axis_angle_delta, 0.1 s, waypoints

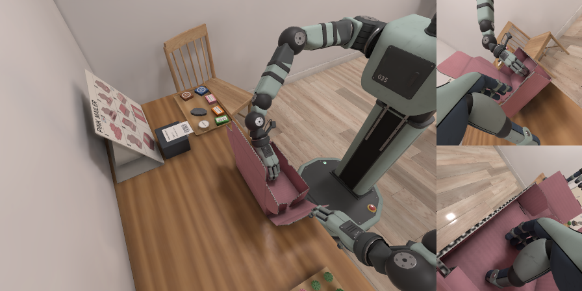R 560 -42 815, 1 1 -100, -2 100 1, 54, tips 12 6 104, 18 73 105, 3 74 105, -10 74 103. L 588 243 933, 0 -26 -97, -1 97 -26, 79, tips 12 8 104, 17 -81 107, 3 -86 106, -10 -85 102. Base. Camera 907 317 1528, -25 -60 -76, -89 45 -6

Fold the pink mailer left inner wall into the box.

right position: -0.2 -0.3 -1.0; rotation: -0.56 0.80 -0.20 1.4; gripper: 4.0; thumb: 0.5 0.5 0.0; index: 0.0 -0.1 0.0; middle: 0.1 -0.3 0.1; ring: 0.0 0.0 0.0
left position: 0.5 0.9 -3.0; rotation: -1.00 -0.06 0.04 4.7; gripper: 7.2; thumb: 0.0 -0.7 0.1; index: 0.0 -0.1 -0.1; middle: 0.0 0.0 0.0; ring: 0.0 0.0 0.0
base: 0.0 0.0 0.0
